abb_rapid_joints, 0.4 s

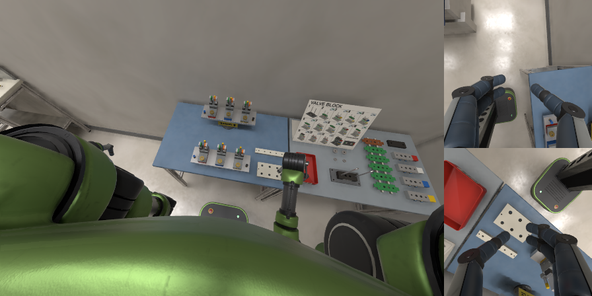R joints 1 -17 126 -27 -80 -138, 390 -272 203, 0 0 -100, -71 71 0, 26, tips 0 -22 146, 12 22 147, -12 20 147. L joints 79 0 133 47 -109 111, 237 569 337, 11 23 -97, 98 -19 7, 41, tips 0 30 145, 12 -29 146, -12 -29 147. Torso joints 837. Base. Camera 92 13 962, 43 8 -90, 19 -98 0
T_ROB_R: MoveAbsJ [0.5,-17.4,126.5,-27.2,-79.6,-137.8], vmax, fine, tool0;
T_ROB_R: g_MoveTo 25.6;
T_ROB_R: Set_thumb [0.0,-21.8,145.7];
T_ROB_R: Set_index [11.5,21.5,146.9];
T_ROB_R: Set_middle [-11.5,20.4,146.7];
T_ROB_L: MoveAbsJ [78.8,0.0,132.6,47.2,-109.2,110.9], vmax, fine, tool0;
T_ROB_L: g_MoveTo 41.3;
T_ROB_L: Set_thumb [0.0,29.8,145.1];
T_ROB_L: Set_index [11.5,-28.6,146.5];
T_ROB_L: Set_middle [-11.5,-28.6,146.6];
Set_torso [837.2];
Set_base [0.0,0.0,0.0];

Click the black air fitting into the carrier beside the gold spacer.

Stop;
